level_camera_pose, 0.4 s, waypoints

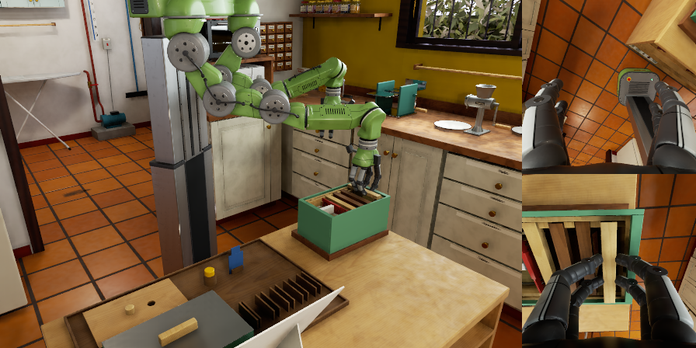R 344 567 1246, 0 100 0, 82 0 57, 15, tips 19 -15 147, 18 16 147, -18 16 146, -18 -15 146. L 289 469 1632, 0 100 0, -40 0 -92, 126, tips 18 74 147, 18 -74 147, -18 -74 147, -18 74 147. Base. Camera 725, -1 38 93, 100 1 0
R586642561500600500582500557015t500500500i500500500m500500500r500500500 L572617658500600500460500408126t500500500i500500500m500500500r500500500 B500500500

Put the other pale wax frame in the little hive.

R586642562500600500582500557000t500510496i500485494m500486495r500512496
